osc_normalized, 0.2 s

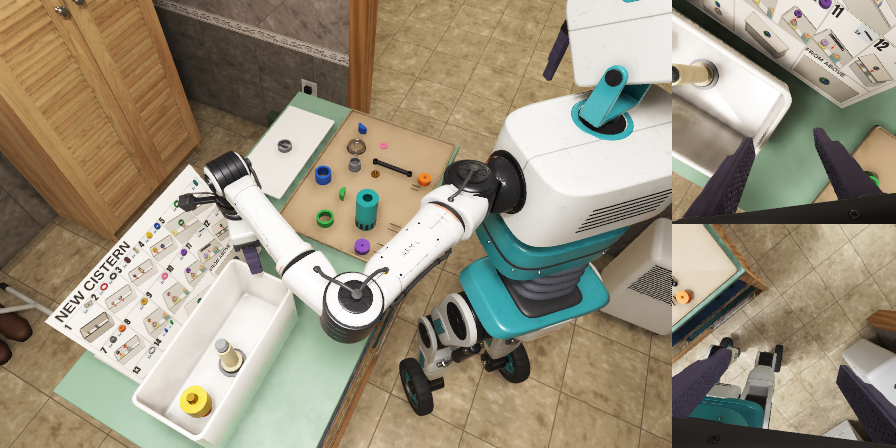R 336 -190 1180, 0 0 -100, 0 -100 0, 128. L 166 635 1023, 0 0 -100, 100 -3 0, 70. Base. Camera -344 604 1849, 53 -16 -83, -30 -96 0

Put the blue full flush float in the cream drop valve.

[0.000, 0.000, 0.000, 0.000, 0.000, 0.000, -1.00, 0.235, -0.184, -0.038, 0.011, 0.006, -0.062, -0.10, 0.000, 0.000, 0.000]
